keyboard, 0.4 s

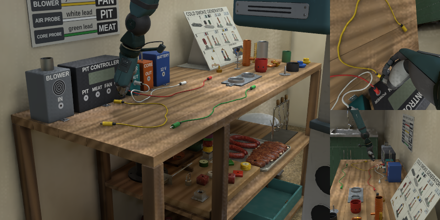R -131 330 1274, -5 70 72, -46 62 -64, 0, tips 17 42 106, 19 51 107, 6 45 63. Base. Camera 1192, -1 30 95, 100 2 0

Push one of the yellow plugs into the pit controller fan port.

> d11 r3 k3 e11 j3 z61 thumb -7 -67 30 index -8 66 29 middle 0 -2 9
